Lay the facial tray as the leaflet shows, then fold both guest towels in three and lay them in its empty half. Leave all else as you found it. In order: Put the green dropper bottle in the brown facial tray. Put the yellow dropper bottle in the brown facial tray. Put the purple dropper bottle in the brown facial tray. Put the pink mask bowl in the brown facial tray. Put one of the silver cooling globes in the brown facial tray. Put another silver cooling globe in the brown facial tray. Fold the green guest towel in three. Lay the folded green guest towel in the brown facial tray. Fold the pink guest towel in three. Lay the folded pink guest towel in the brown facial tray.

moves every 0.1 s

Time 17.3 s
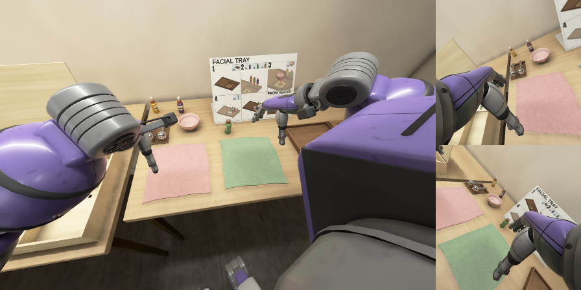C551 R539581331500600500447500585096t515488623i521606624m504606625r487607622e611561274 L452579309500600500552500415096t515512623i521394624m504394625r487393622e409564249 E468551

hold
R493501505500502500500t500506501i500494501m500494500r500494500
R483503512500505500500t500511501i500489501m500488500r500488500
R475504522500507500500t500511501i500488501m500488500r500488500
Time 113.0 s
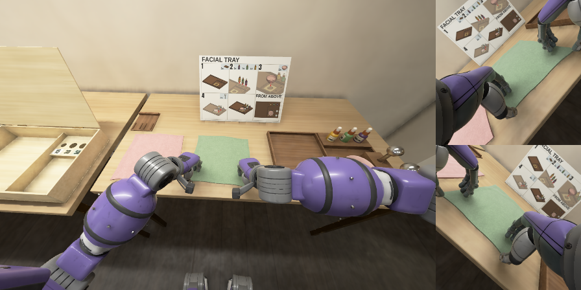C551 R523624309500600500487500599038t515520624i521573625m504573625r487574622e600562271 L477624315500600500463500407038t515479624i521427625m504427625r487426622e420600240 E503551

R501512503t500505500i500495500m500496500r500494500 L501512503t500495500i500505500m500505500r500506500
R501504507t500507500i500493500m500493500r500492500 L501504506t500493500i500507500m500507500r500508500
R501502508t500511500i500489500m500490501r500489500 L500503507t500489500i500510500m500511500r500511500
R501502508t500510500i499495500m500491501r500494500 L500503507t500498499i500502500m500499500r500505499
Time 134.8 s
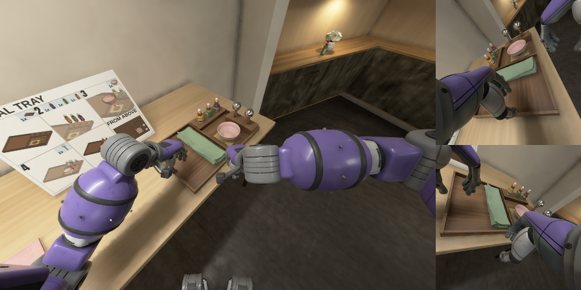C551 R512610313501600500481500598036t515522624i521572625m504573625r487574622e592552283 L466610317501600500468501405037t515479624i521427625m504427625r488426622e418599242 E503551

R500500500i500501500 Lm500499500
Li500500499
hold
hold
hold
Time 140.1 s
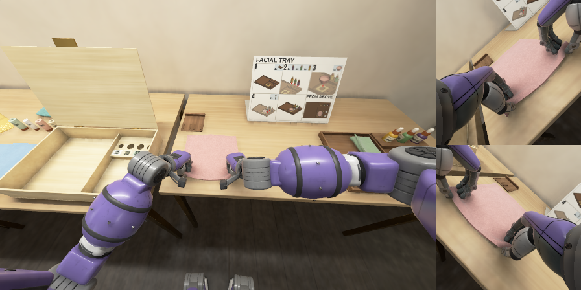C551 R513627318499600500479500598012t515534623i521561624m504560624r487561622e592560280 L469627320500600500471501404012t515467625i521440625m504441625r488439622e422602237 E503551

Rt501516495i500493498m500497499 Lt500493498i500504499m500502500r500508500
Lt501488496i499507498m500503499
Rt501508497 Lt501485495i499509497m500504499
Rt501508497i499494499r500498500 Li499508497m500504498r500502499
Rm500497500
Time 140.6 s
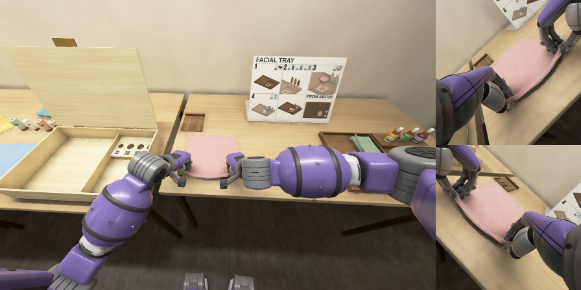C551 R513627318499600500479499598003t516541622i521558624m504559624r487557622e592560280 L469627320500600501471501404002t516460623i521443625m504443624r488446622e422602237 E503551

Lt500489496i500509497m500504499r500501500
Rt501509497i500493498r500499500
Rt501510497m500497499r500499500 Lr500501500
R502501500 L499501500i499509497m500504499
R502494503i499493498m500496499r500498500 L499494503t500488496r500501500
R501485508t501511496 L499485508
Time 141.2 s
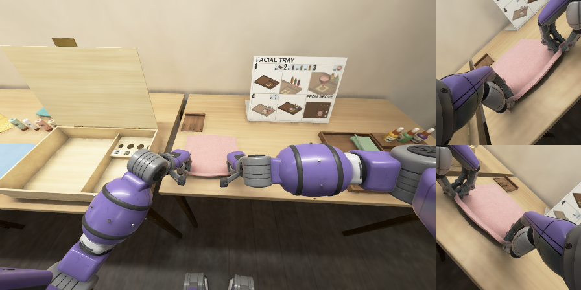C551 R514625319500600500479500598002t516541623i521558625m504558624r487555622e592559280 L468625321500600500471500404001t516460623i521443625m504444625r488448622e422602238 E503551

R501477514497500499500i499492497 L500478515497500501500m500504498r500501500
R501475519494500498500m500496499e496477513 L500476519493500502500t500488495i499510496m500505498r500501500
R501480524489500497500e490475517 L501481524489500503500
R500488527485501496500 L501488527485500504500
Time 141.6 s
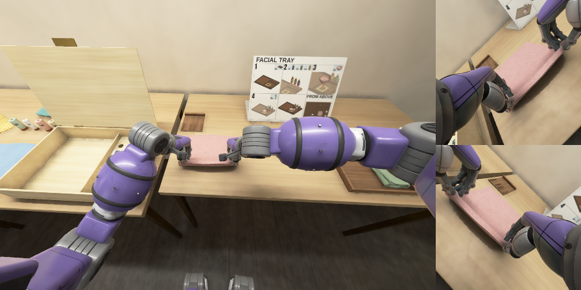C551 R514616327503599488480513597002t516540623i521558624m504557625r487554622e590550285 L469616329497599488471487405001t516460623i521443625m504445625r488449622e425599254 E503551

R500499528483501496500r500499500 L502498528483501505500
R500509527483500497500 L502508527484501505500
R500514523486500498500 L502514523487500504500
R500516519490500498500 L501516519490500503500
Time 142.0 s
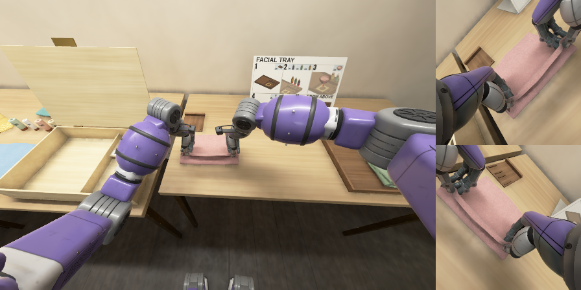C551 R514620337507593465481536591002t516540623i521557624m504557624r487553622e580548291 L469620339490593465473464411001t516460623i521444625m504445625r488449622e433592272 E503551

R500516514495500499500 L500516514494500502500
R501512509498500499500 L500512510i499509497
R501507507t500506498i500496499m500500499r500504500 L500507507t500493497i500505498m500500499r499496500
R500503507t500495500i500504500m500506500r500508500 L500502507t499505500i500496500m500493500r499489500
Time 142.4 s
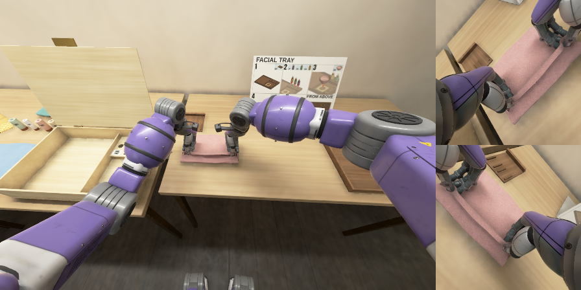C551 R514624341508592461481540590002t516540623i521558624m504557624r487554622e574551293 L469624343489592462473460412001t516460623i521443625m504445625r488448622e436589276 E503551

R500500507t499487502i500509501m500510501r500512500 L500500507t499513501i500490500m500488500r500485500
R501498508501500500500t499486502i500509501m500509501r500511500 L500498508501500500500t499514502i500489501m500489501
R500488507504500501500e504491501 L501488507504500499500i500493501r500493500
R500479507508500502500t500497500i500501500m500501500r500502500e511487499 L501479507508500498500t500503500i500498500m500499500r500498500
